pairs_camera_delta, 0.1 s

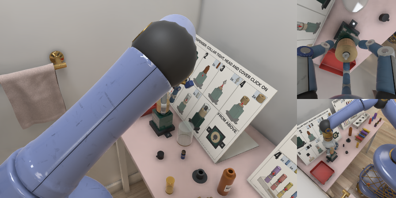R 50 15 786, 1 77 64, -87 32 -38, 61, tips 0 -39 146, 33 19 147, -33 19 146. Base. Camera 641, -1 -77 -64

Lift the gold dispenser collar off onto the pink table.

position x=+0 y=+0 z=+0 rotation rx=+0.1 ry=+7.0 rz=+5.9 grip=+1 thumb thumb_x=+0 thumb_y=+0 thumb_z=+0 index index_x=+1 index_y=+0 index_z=+0 middle middle_x=+0 middle_y=+0 middle_z=+0 | base forward=+0 left=+0 turn_left=+0.0
